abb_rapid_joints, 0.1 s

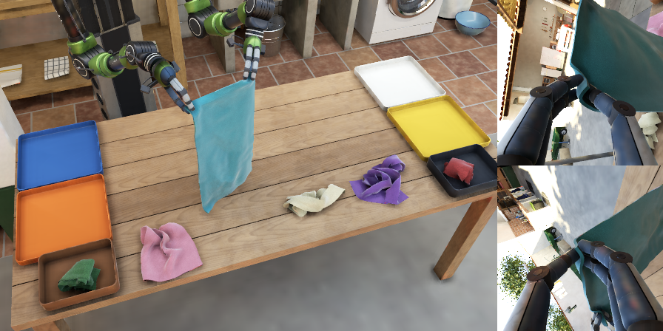R joints -14 10 115 -25 -33 -147, 699 -106 506, 81 14 -57, -59 16 -79, 0, tips 0 -7 147, 12 6 148, -12 5 148. L joints 5 24 104 34 -105 -26, 697 117 507, 70 -67 -25, -33 0 -94, 0, tips 0 8 147, 12 -4 148, -12 -6 148. Torso joints 837. Base. Camera 1622 -606 1393, -53 41 -74, 62 79 0
T_ROB_R: MoveAbsJ [-13.5,9.8,114.8,-25.0,-32.8,-147.3], vmax, fine, tool0;
T_ROB_R: g_MoveTo 0.0;
T_ROB_R: Set_thumb [0.0,-6.7,146.9];
T_ROB_R: Set_index [11.5,5.5,147.6];
T_ROB_R: Set_middle [-11.5,5.1,147.8];
T_ROB_L: MoveAbsJ [5.3,24.1,103.6,33.9,-105.5,-25.7], vmax, fine, tool0;
T_ROB_L: g_MoveTo 0.0;
T_ROB_L: Set_thumb [0.0,8.3,146.5];
T_ROB_L: Set_index [11.5,-4.0,147.9];
T_ROB_L: Set_middle [-11.5,-6.2,148.1];
Set_torso [836.6];
Set_base [0.0,0.0,0.0];

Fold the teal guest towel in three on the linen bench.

T_ROB_R: Set_thumb [0.0,5.5,141.4];
T_ROB_R: Set_index [11.5,-3.1,143.6];
T_ROB_R: Set_middle [-11.5,-4.2,143.6];
T_ROB_L: Set_thumb [0.0,-3.4,141.3];
T_ROB_L: Set_index [11.5,5.5,143.7];
T_ROB_L: Set_middle [-11.5,2.7,144.2];
Set_base [0.1,0.0,0.0];
